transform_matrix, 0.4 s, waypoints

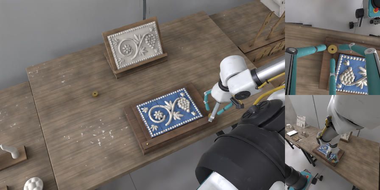R 218 -467 82, 0 0 -100, 63 78 0, 40, tips 0 -26 199, 22 13 199, -23 13 199. Base. Camera 51 97 997, 40 -37 -84, -68 -73 0
matrix: -0.779 0.627 -0.004 0.218 0.627 0.779 0.001 -0.467 0.004 -0.002 -1.000 0.082; gripper: 0.040; thumb: 0.000 -0.026 0.199; index: 0.022 0.013 0.199; middle: -0.023 0.013 0.199
base: 0.000 0.000 0.000

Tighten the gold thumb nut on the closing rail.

matrix: -0.964 -0.267 -0.005 0.217 -0.267 0.964 -0.001 -0.467 0.005 0.000 -1.000 0.073; gripper: 0.032; thumb: 0.000 -0.025 0.200; index: 0.022 0.013 0.200; middle: -0.022 0.012 0.199
